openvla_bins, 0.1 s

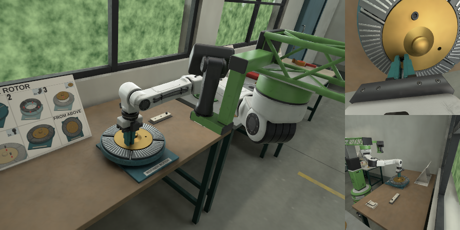R -185 113 1018, -12 87 49, 74 -25 62, 12. Base. Camera 700, 13 -86 -49

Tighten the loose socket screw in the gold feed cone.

128 128 128 123 164 149 0 128 128 128
